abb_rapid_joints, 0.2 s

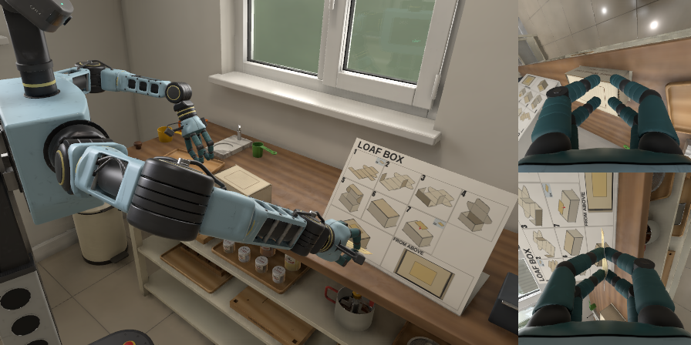R joints -12 106 -21 105 17 -2 -96, 541 -460 140, 80 11 -58, -58 -8 -81, 0, tips 19 -5 130, 19 4 130, -19 4 130, -19 -5 130. L joints 81 55 -88 108 98 -59 -40, 476 105 142, 9 -50 -86, 0 86 -50, 12, tips 19 15 131, 19 -14 131, -19 -13 131, -19 13 130. Torso joints 685. Base. Camera -47 -911 718, 52 71 -48, 81 -58 2
T_ROB_R: MoveAbsJ [-12.2,105.9,-20.6,104.5,16.8,-2.0,-96.3], vmax, fine, tool0;
T_ROB_R: g_MoveTo 0.0;
T_ROB_R: Set_thumb [18.5,-5.0,129.6];
T_ROB_R: Set_index [18.6,4.4,129.7];
T_ROB_R: Set_middle [-18.6,4.3,129.6];
T_ROB_R: Set_ring [-18.6,-5.2,130.3];
T_ROB_L: MoveAbsJ [81.1,54.7,-88.4,108.1,98.4,-58.8,-40.0], vmax, fine, tool0;
T_ROB_L: g_MoveTo 11.9;
T_ROB_L: Set_thumb [18.9,14.5,131.0];
T_ROB_L: Set_index [18.6,-13.6,130.5];
T_ROB_L: Set_middle [-18.6,-13.1,130.5];
T_ROB_L: Set_ring [-18.6,12.8,130.4];
Set_torso [684.7];
Set_base [0.0,0.0,0.0];

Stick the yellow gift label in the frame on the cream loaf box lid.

T_ROB_R: MoveAbsJ [-10.6,103.5,-20.3,106.3,35.6,-5.0,-117.0], vmax, fine, tool0;
T_ROB_R: g_MoveTo 0.3;
T_ROB_R: Set_thumb [18.5,22.0,111.6];
T_ROB_R: Set_index [18.6,-32.6,98.6];
T_ROB_R: Set_middle [-18.6,-31.4,98.0];
T_ROB_R: Set_ring [-18.6,34.7,94.3];
T_ROB_L: MoveAbsJ [81.1,52.2,-88.6,105.3,98.3,-59.1,-39.7], vmax, fine, tool0;
T_ROB_L: g_MoveTo 8.8;
T_ROB_L: Set_thumb [18.9,11.5,130.0];
T_ROB_L: Set_index [18.6,-9.6,129.5];
T_ROB_L: Set_middle [-18.6,-9.1,129.5];
T_ROB_L: Set_ring [-18.6,9.8,129.4];
Set_torso [686.8];
Set_base [-0.1,0.0,0.0];
